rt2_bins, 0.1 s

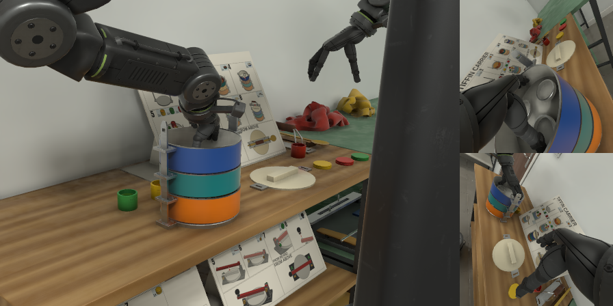R 514 -156 243, 0 0 -100, 28 96 0, 81, tips 13 -10 103, 18 89 104, 3 89 105, -11 90 102, -24 88 86. L 373 173 120, 11 7 -99, -90 43 -7, 81, tips 1 23 93, 16 -112 90, 4 -112 90, -11 -112 87, -26 -105 69. Base. Camera -537 379 414, 92 -26 -29, -26 -96 3

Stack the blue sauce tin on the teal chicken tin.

0 128 128 128 128 128 128 0 128 128 128 128 128 128 128 128 128 128 128 128 128 128 128 128 128 128 128 128 128 0 129 123 139 124 137 138 128 130 130 130 134 135 129 130 130 128 128 128
